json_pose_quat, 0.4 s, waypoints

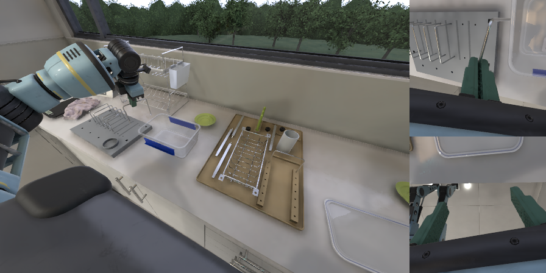R 354 -381 1107, 0 0 -100, 20 -98 0, 90. L 509 552 1053, 9 39 -92, -28 -87 -40, 3. Base. Head 26 43. Camera 173 37 1351, 65 33 -68, 45 -90 0
{"right": {"position": [0.354, -0.381, 1.107], "rotation": [0.002, -0.995, -0.102, 0.001], "gripper": 0.090}, "left": {"position": [0.509, 0.552, 1.053], "rotation": [0.203, -0.968, 0.147, -0.017], "gripper": 0.003}, "base": [0.000, 0.000, 0.000], "head": [0.462, 0.752]}

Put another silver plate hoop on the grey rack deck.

{"left": {"position": [0.495, 0.655, 0.998], "rotation": [0.232, -0.972, 0.047, -0.011], "gripper": 0.000}}
